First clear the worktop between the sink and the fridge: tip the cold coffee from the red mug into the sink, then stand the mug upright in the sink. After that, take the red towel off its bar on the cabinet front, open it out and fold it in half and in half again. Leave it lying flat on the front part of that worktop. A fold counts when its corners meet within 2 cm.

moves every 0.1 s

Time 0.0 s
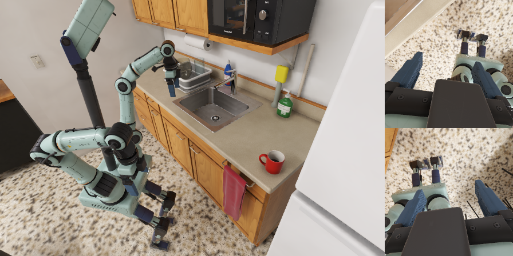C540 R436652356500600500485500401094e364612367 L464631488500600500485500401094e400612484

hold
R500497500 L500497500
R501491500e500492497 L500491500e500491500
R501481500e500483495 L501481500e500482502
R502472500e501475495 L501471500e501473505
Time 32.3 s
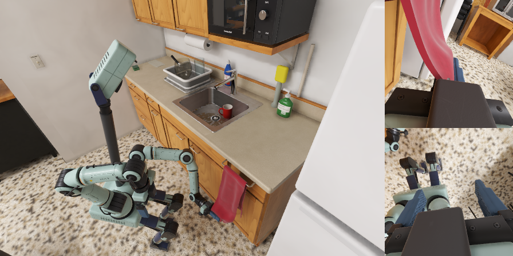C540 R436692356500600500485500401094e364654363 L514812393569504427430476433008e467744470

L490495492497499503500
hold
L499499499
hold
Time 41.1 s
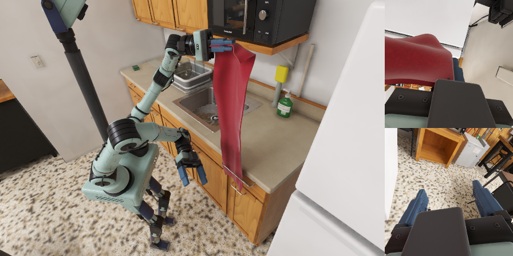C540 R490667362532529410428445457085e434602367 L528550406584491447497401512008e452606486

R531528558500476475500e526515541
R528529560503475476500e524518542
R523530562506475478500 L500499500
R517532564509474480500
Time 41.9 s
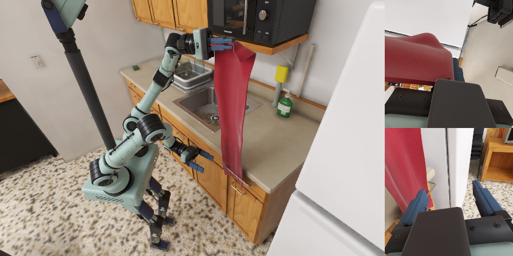C540 R502687403584513447448489415085e450616392 L528550407584491447497401512008e452606486

R511527559510484489500
R517522555506490491500
R522517547503496493500
R524513540500500494500
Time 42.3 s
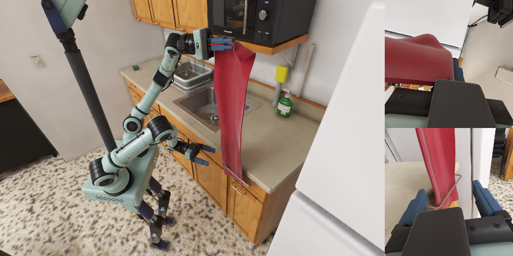C540 R508694421590507457457500410085e454627403 L528550407584491447497401512008e452606486

R521509529499502496500
R516506520499503497500 L500500500
R509503511499502499500
R504501505
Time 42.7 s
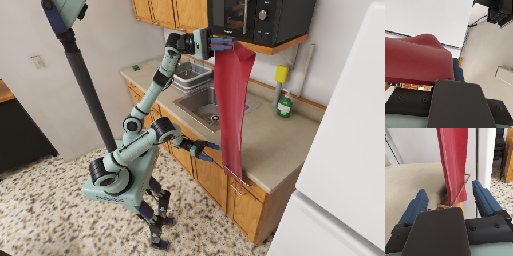C540 R514696427589503454454500411085e456634410 L528550407584491447497401512008e452606486

hold
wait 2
R504500498
R509500496
R517500492
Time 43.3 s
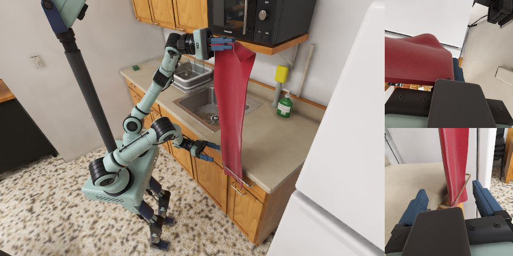C540 R515696427589503455455500411085e456634410 L528550407584491447497401512008e452606486

R523500488
R528500485
R530501484
R531501484
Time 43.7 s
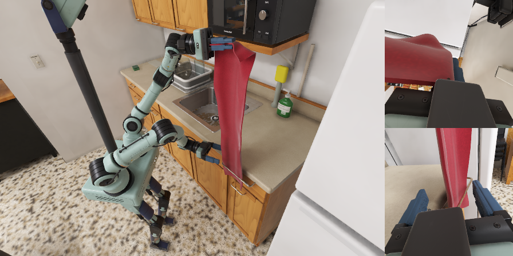C540 R523696422589503454454500411085e457634407 L528550407584491447497401512008e452606486

R532501484
R531500484
R529500485
R523500488
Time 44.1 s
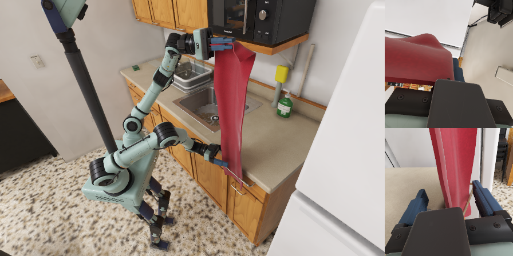C540 R533697417589503454454500411085e459636403 L528550407584491447497401512008e452606486

R517500492
R509501496
R504500498
hold
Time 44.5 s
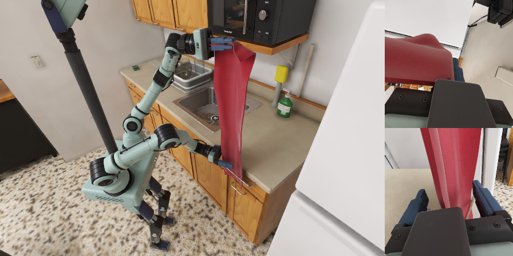C540 R538697415589503455454500411085e460637402 L528550407584491447497401512008e452606486

R500500500500500500460
R500500500500500500460
R500500500500500500460
R500500500500500500460
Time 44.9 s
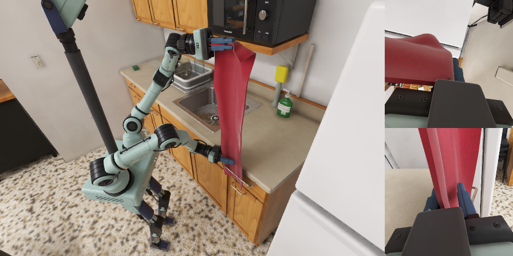C540 R538697415589503455455500411031e460637402 L528550407584491447497401512008e452606486

R500500500500500500469
hold
hold
hold
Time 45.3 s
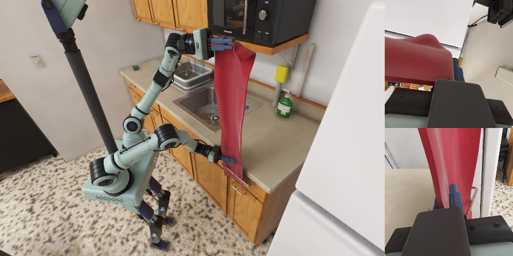C540 R538697415589503455455500411007e460637402 L528550407584491447497401512008e452606486

hold
hold
hold
hold
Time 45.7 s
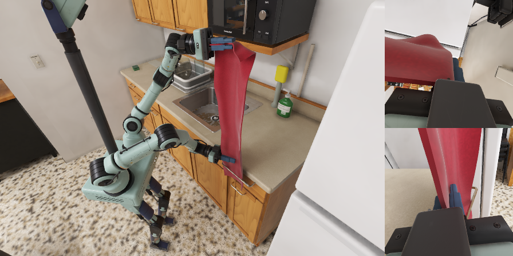C540 R538697415589503455455500411007e460637402 L528550407584491447497401512008e452606486

hold
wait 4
R500494500 L501501500
R499486499 L501503501
R498473498 L503507502
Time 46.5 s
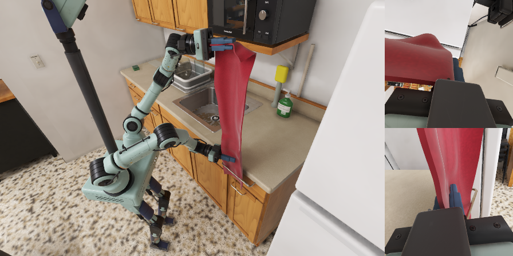C540 R538695414589503455455500411007e459635401 L529550407584491447497401512008e452606486

R497462498 L503510504
R497453498497499501500 L505512508499499501500
R498449499492498503500 L506514514498498502500
R500450499485497505500 L507516522498497503500
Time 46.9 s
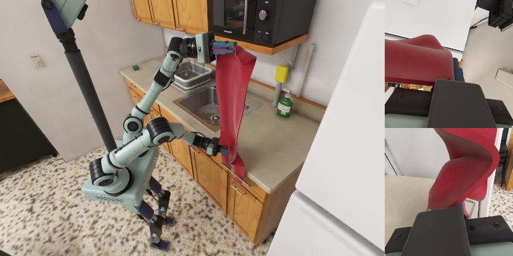C540 R537679414590503456456495410007e455625398 L530554410585492448498401513008e452607489

R502453500479496508500 L507517530497495503500
R504457501473494510500 L507518538496494504500
R505458502469493511500 L507518543495493505500
R506460502467492512500 L508518545495492506500e490507527
